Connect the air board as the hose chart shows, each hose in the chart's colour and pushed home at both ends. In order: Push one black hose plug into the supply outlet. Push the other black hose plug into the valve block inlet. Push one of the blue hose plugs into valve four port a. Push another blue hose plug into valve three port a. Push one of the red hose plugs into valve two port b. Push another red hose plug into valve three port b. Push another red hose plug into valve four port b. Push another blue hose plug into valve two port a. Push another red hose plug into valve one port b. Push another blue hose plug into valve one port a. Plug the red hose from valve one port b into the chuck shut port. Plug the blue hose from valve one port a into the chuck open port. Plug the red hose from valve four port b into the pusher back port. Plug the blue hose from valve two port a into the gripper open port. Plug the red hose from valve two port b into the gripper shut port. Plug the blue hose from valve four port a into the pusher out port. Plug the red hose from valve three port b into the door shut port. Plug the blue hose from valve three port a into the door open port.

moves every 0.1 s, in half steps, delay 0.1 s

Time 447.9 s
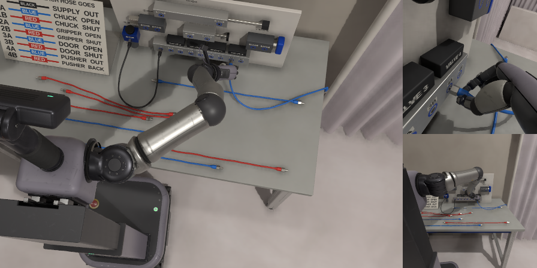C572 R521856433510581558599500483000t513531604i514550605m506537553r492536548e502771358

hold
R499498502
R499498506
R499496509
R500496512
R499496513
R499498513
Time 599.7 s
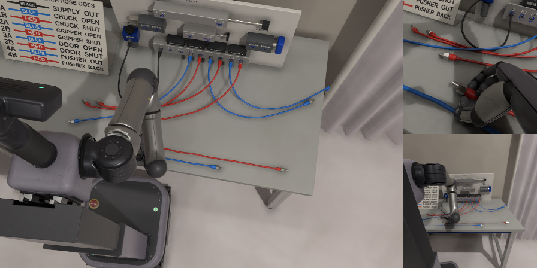C572 R435874363440579511518500598006t515525591i515551592m505536561r492534555e452791387

Rt500502499i501496498m500500501
Rt500508496i501491495m500500498r500500498
Rt501514493i502487492m500500497
Rt501515493i502487492r500500498
Rm500500497r500500498
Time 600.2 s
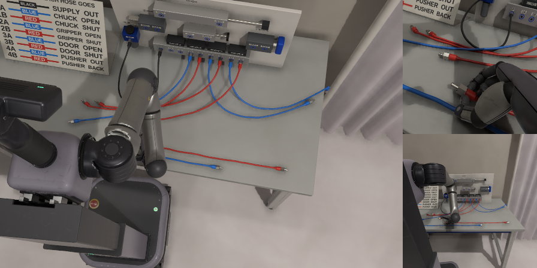C572 R435875363440579511518500598003t515526590i517547591m505536559r492534553e452792387

hold
R498504499500500500500t501515493i501487493m500500497r500500498
Rr500500498
hold
Rt501516492i502487492m500500498r500500498
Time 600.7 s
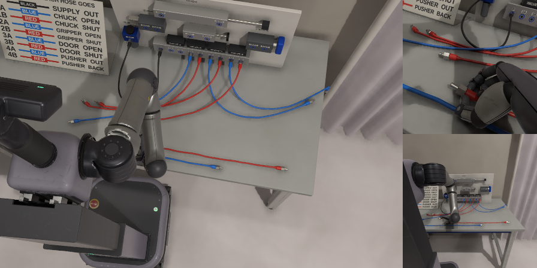C572 R435875363440579511518500598002t515527590i516547591m505536555r491534551e452792387

R498494503
R498480511
R505462526502506504500m500501499r500501498
R516448540506514510500t501511495i501490494
R528440551510524518500t501507497i500493497m500501499r500501498e529452510
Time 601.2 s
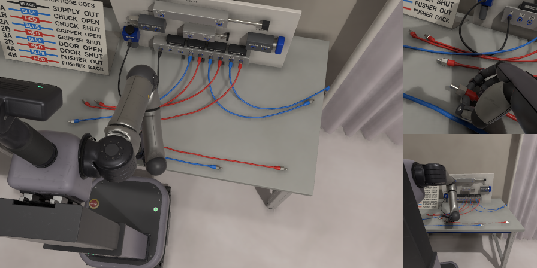C572 R436869367439578514522499598002t514527590i517547592m505537553r491535548e453786389

R533440554511528521500i499493497
R536442556513530522500r500501499
R534444560512532519500
R531450558511534513500
R528456554510536506500
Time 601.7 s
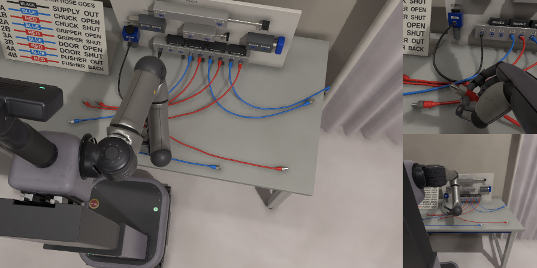C572 R443857380434567535544496590003t514526591i515547592m505538553r491536547e462775389

R525462552511538502500
R526466550510540499500
R525466552510540499500
R526466550510540499500
R523464551510540499500t500508497i502492495
